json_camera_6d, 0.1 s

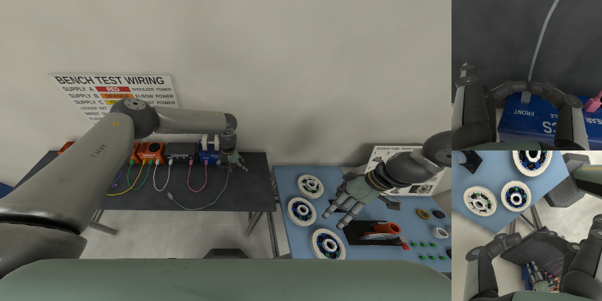R 402 175 549, -17 58 80, -59 59 -55, 15, tips 0 -17 129, 23 103 129, 0 16 131, -23 99 133. L 18 87 788, 5 59 80, -100 5 2, 0, tips 0 11 129, 23 -88 141, 0 -6 131, -23 -79 145. Base. Head 0 51. Camera 702, 0 -63 -78
{"right": {"position": [0.402, 0.175, 0.549], "rotation": [0.789, 0.565, -0.241, -0.591, 0.590, -0.550], "gripper": 0.015, "thumb": [0.000, -0.017, 0.129], "index": [0.023, 0.103, 0.129], "middle": [0.000, 0.016, 0.131], "ring": [-0.023, 0.099, 0.133]}, "left": {"position": [0.018, 0.087, 0.788], "rotation": [0.025, 0.804, -0.595, -0.999, 0.049, 0.024], "gripper": 0.000, "thumb": [0.000, 0.011, 0.129], "index": [0.023, -0.088, 0.141], "middle": [0.000, -0.006, 0.131], "ring": [-0.023, -0.079, 0.145]}, "base": [0.000, 0.000, 0.000], "head": [0.002, 0.890]}

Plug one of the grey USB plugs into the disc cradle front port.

{"right": {"position": [0.402, 0.175, 0.550], "rotation": [0.789, 0.565, -0.241, -0.591, 0.591, -0.550], "gripper": 0.016, "thumb": [0.000, -0.018, 0.129], "index": [0.023, 0.103, 0.129], "middle": [0.000, 0.016, 0.130], "ring": [-0.023, 0.103, 0.129]}, "left": {"position": [0.017, 0.082, 0.790], "rotation": [0.027, 0.811, -0.585, -0.998, 0.050, 0.024], "gripper": 0.000, "thumb": [0.000, 0.001, 0.123], "index": [0.023, -0.089, 0.140], "middle": [0.000, 0.010, 0.121], "ring": [-0.023, -0.079, 0.145]}, "base": [0.000, 0.000, 0.000], "head": [0.003, 0.888]}
